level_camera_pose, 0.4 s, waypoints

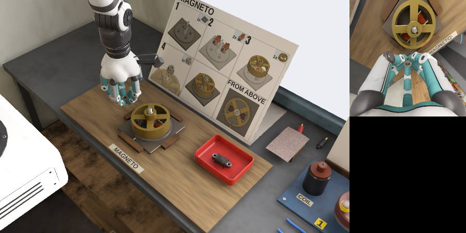R -145 695 762, 0 100 -1, -82 0 -58, 16, tips 0 -16 146, 15 -5 147, 9 13 147, -10 13 146, -16 -5 147. Camera 817, -1 71 70, 100 1 0
R464674441500600499418500442016t500500500i500500500m500500500r500500500l500500500

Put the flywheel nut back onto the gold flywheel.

R473672438500600499418500442001t500505498i492503495m494494496r505494496l507503496
